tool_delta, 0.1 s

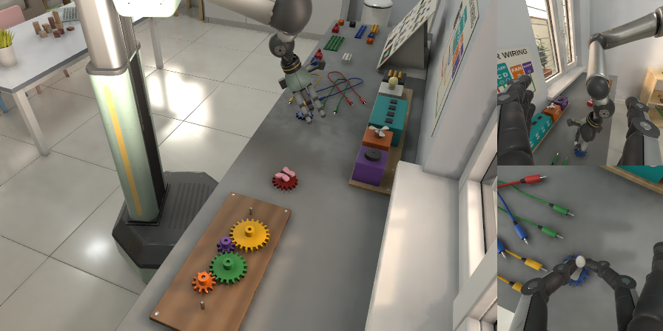R 205 662 1086, 45 89 1, 11 -4 -99, 7, tips 0 -12 145, 23 97 133, 0 13 146, -23 98 133. L 178 303 1236, -1 7 -100, -99 12 1, 126, tips 0 76 145, 23 -74 147, 0 -74 147, -23 -74 147. Camera 714, 0 65 76, 100 0 0

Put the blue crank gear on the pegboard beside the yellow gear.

R507502483500500500493t500511494i500494505m500482492r500494505 L500500500500500500500
